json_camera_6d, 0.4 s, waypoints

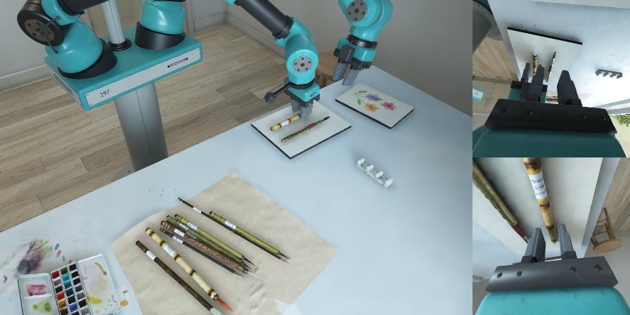R 197 -146 1087, 15 64 76, -57 -57 59, 26. L 309 -228 1043, -26 81 53, 58 57 -59, 26. Camera 1445, -1 -72 -70
{"right": {"position": [0.197, -0.146, 1.087], "rotation": [-0.807, 0.520, -0.279, -0.571, -0.567, 0.593], "gripper": 0.026}, "left": {"position": [0.309, -0.228, 1.043], "rotation": [0.776, -0.150, 0.613, 0.575, 0.566, -0.590], "gripper": 0.026}}

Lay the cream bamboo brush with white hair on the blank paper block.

{"right": {"position": [0.178, -0.172, 1.038], "rotation": [-0.807, 0.520, -0.280, -0.571, -0.568, 0.593], "gripper": 0.026}, "left": {"position": [0.309, -0.228, 1.043], "rotation": [0.776, -0.150, 0.613, 0.576, 0.566, -0.590], "gripper": 0.026}}
